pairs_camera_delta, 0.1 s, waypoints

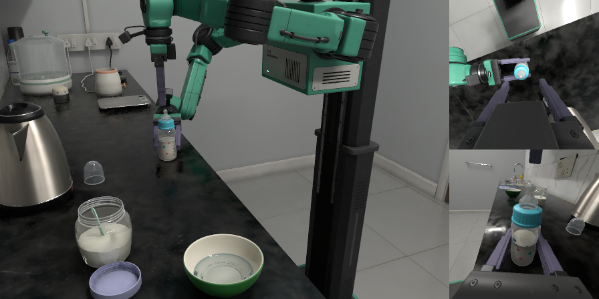R -156 -11 1066, 11 59 -80, -99 4 -10, 47. L -163 -137 1024, 0 92 39, 14 38 -91, 66. Camera 441, 0 -92 -38

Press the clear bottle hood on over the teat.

R: position x=+0 y=+0 z=+0 rotation rx=+0.1 ry=+0.0 rz=-0.2 grip=-5 | L: position x=-4 y=-10 z=-13 rotation rx=-0.5 ry=-14.6 rz=-6.2
